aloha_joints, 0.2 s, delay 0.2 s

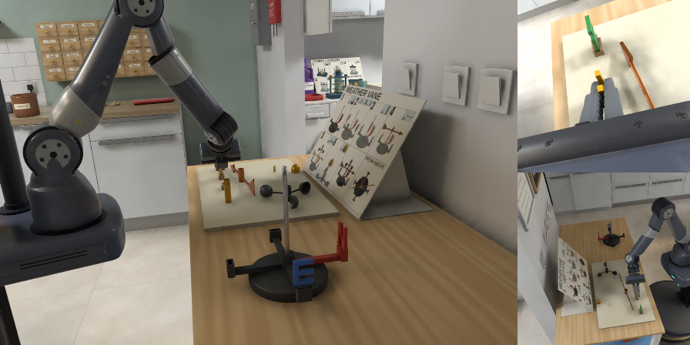R joints 0 42 104 73 50 -135, 485 161 51, 18 73 -66, 97 -23 1, 6. Torso joints 508. Base. Camera 133 -980 399, 37 88 -30, 91 -40 -5
[0.004, 0.728, 1.816, 1.268, 0.865, -2.359, 0.05, 0.508, 0.000, 0.000, 0.000]

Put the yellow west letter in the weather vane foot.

[0.038, 0.604, 1.834, 1.191, 0.894, -2.225, 0.00, 0.508, 0.000, 0.000, 0.000]
